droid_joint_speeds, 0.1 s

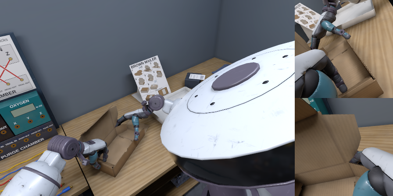R joints 62 38 -37 98 80 -60 35, 729 -60 56, -32 70 -64, 94 29 -15, 119, tips 26 -28 143, 28 145 142, 5 145 144. L joints 77 52 -57 116 74 -63 -9, 639 119 62, 0 0 -100, -46 89 0, 11, tips 22 -34 154, 24 -77 155, 9 -54 87. Torso joints 454. Base. Camera 16 202 808, 70 -42 -57, -56 -82 -9

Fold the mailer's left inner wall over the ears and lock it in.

[0.00, 0.00, 0.00, 0.00, 0.00, 0.00, 0.00, 0.00, -0.003, 0.019, 0.002, 0.003, -0.017, 0.006, -0.001, -0.016, 0.004, 0.00, 0.00, 0.00, 0.00, 0.00, 0.00, 0.00, 0.93, 0.000, 0.000, 0.000, 0.000, 0.000, 0.000, 0.000, 0.000, 0.000, 0.000, 0.000, 0.000, 0.00]
